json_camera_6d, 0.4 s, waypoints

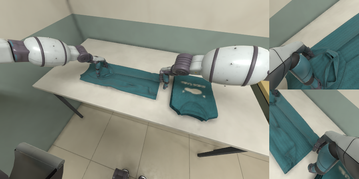R 205 -43 723, 1 70 71, -7 -71 70, 50, tips 21 23 153, 29 93 155, 6 93 154. L -287 -171 894, -1 62 78, -37 72 -58, 105, tips 21 5 154, 30 -121 155, 5 -121 155. Base. Head 17 53. Camera 1441, 0 -60 -80
{"right": {"position": [0.205, -0.043, 0.723], "rotation": [-0.997, 0.060, -0.045, -0.075, -0.707, 0.703], "gripper": 0.050, "thumb": [0.021, 0.023, 0.153], "index": [0.029, 0.093, 0.155], "middle": [0.006, 0.093, 0.154]}, "left": {"position": [-0.287, -0.171, 0.894], "rotation": [0.928, 0.301, -0.222, -0.373, 0.725, -0.579], "gripper": 0.105, "thumb": [0.021, 0.005, 0.154], "index": [0.030, -0.121, 0.155], "middle": [0.005, -0.121, 0.155]}, "base": [0.000, 0.000, 0.000], "head": [0.301, 0.929]}

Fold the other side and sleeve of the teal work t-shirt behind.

{"right": {"position": [0.205, -0.043, 0.723], "rotation": [-0.997, 0.060, -0.045, -0.075, -0.707, 0.703], "gripper": 0.050, "thumb": [0.021, 0.023, 0.153], "index": [0.029, 0.093, 0.155], "middle": [0.006, 0.093, 0.154]}, "left": {"position": [-0.288, -0.168, 0.893], "rotation": [0.928, 0.300, -0.222, -0.373, 0.725, -0.579], "gripper": 0.116, "thumb": [0.021, 0.010, 0.153], "index": [0.030, -0.126, 0.155], "middle": [0.006, -0.128, 0.155]}, "base": [0.000, 0.000, 0.000], "head": [0.301, 0.929]}
